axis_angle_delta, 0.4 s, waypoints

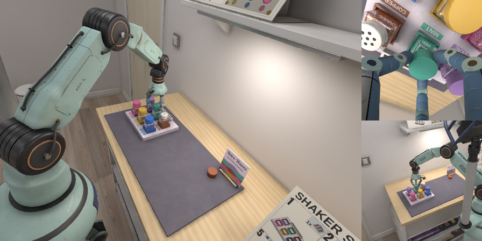R 509 291 108, 0 0 -100, -5 100 0, 36, tips 0 -23 146, 22 14 146, -25 15 146. Base. Camera 89 -485 685, 49 64 -60, 84 -54 10

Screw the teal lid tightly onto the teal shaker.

position: -0.2 0.1 -0.3; rotation: 0.00 0.00 -1.00 51.3; gripper: 2.2; thumb: -0.1 1.1 -0.5; index: -2.2 -0.7 -0.9; middle: 2.3 -1.0 -1.1
base: 0.0 0.0 0.0
